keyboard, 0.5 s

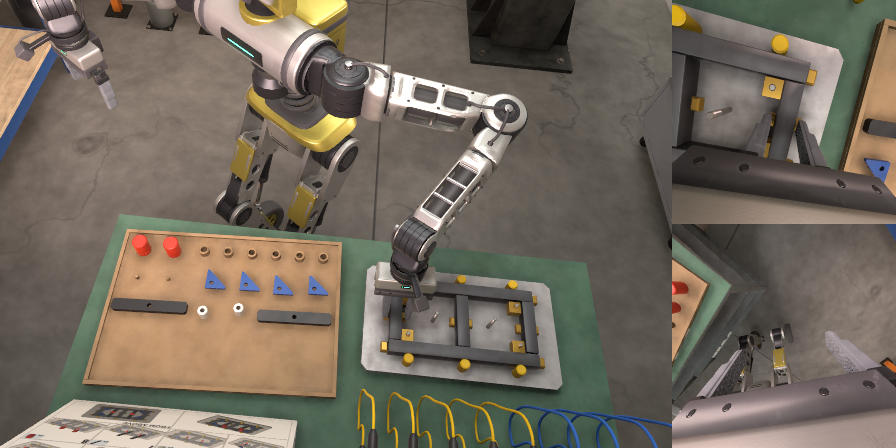R -461 806 804, 0 100 0, -75 0 66, 110. L 179 987 394, -2 97 -26, -100 0 9, 34. Base. Camera 1032, 5 85 52, 100 -6 0

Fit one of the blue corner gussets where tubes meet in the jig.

L> a13 r39 w4 i1 q4 j1 z3
